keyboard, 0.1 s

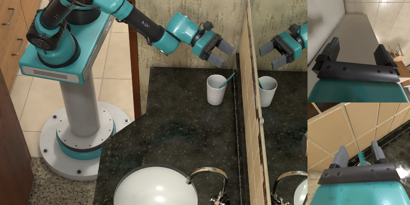R 226 1198 1259, 80 27 -53, -55 0 -83, 62. L 72 1100 1833, 0 100 0, 24 0 97, 94. Camera 1432, -1 75 66, 100 1 0

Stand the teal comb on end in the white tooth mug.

R> a1 r5
